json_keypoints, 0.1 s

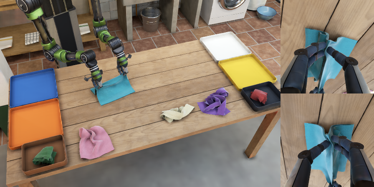R 522 -73 95, 1 0 -100, -100 0 -1, 5, tips 0 -2 145, 12 17 147, -12 23 146. L 519 138 96, 2 0 -100, 100 5 2, 1, tips 0 6 146, 12 -11 147, -12 -13 147. Base. Camera 1670 -605 1393, -53 41 -74, 62 79 0
{"right": {"points": [520.4, -73.5, 214.5, 534.7, -73.4, 94.7, 509.5, -73.5, 94.3], "thumb": [0.0, -2.4, 144.7], "index": [11.5, 17.1, 147.4], "middle": [-11.5, 22.7, 146.0]}, "left": {"points": [516.3, 137.7, 216.1, 529.1, 138.4, 96.3, 508.1, 137.5, 95.9], "thumb": [0.0, 6.4, 145.8], "index": [11.5, -10.7, 147.1], "middle": [-11.5, -12.9, 147.0]}, "base": [0.0, 0.0, 0.000]}

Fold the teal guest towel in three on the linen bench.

{"right": {"points": [479.2, -73.5, 237.0, 489.3, -73.5, 117.0, 469.3, -73.6, 117.0], "thumb": [0.0, 3.8, 142.2], "index": [11.5, 8.5, 144.7], "middle": [-11.5, 19.2, 145.2]}, "left": {"points": [472.9, 138.1, 238.6, 483.6, 138.7, 118.6, 463.6, 137.8, 118.5], "thumb": [0.0, -2.5, 141.8], "index": [11.5, -3.3, 144.5], "middle": [-11.5, -5.1, 144.3]}, "base": [0.1, 0.0, 0.000]}
